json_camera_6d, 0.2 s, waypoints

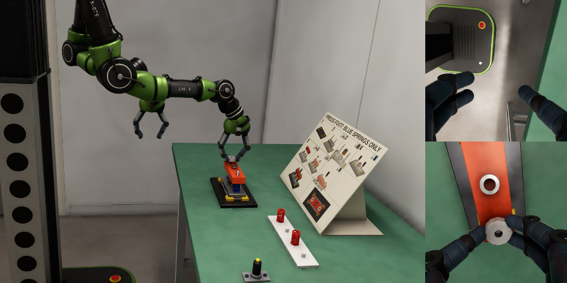R 68 53 1342, -12 95 30, -99 -9 -12, 19, tips 0 -18 145, 12 18 146, -12 19 147. L -230 -27 1419, -11 95 29, 98 6 18, 49, tips 0 34 145, 12 -33 147, -12 -33 147. Base. Camera 1366, 7 -95 -30
{"right": {"position": [0.068, 0.053, 1.342], "rotation": [0.090, 0.312, -0.946, -0.988, -0.089, -0.123], "gripper": 0.019, "thumb": [0.000, -0.018, 0.145], "index": [0.012, 0.018, 0.146], "middle": [-0.012, 0.019, 0.147]}, "left": {"position": [-0.230, -0.027, 1.419], "rotation": [-0.157, -0.308, 0.938, 0.981, 0.059, 0.183], "gripper": 0.049, "thumb": [0.000, 0.034, 0.145], "index": [0.012, -0.033, 0.147], "middle": [-0.012, -0.033, 0.147]}, "base": [0.000, 0.000, 0.000]}

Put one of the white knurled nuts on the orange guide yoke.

{"right": {"position": [0.068, 0.056, 1.342], "rotation": [-0.377, 0.261, -0.889, -0.919, -0.227, 0.323], "gripper": 0.005, "thumb": [0.000, -0.004, 0.140], "index": [0.012, 0.007, 0.142], "middle": [-0.012, 0.005, 0.142]}, "left": {"position": [-0.229, -0.027, 1.419], "rotation": [-0.157, -0.308, 0.938, 0.981, 0.059, 0.183], "gripper": 0.049, "thumb": [0.000, 0.034, 0.145], "index": [0.012, -0.033, 0.147], "middle": [-0.012, -0.032, 0.147]}, "base": [0.000, 0.000, 0.000]}
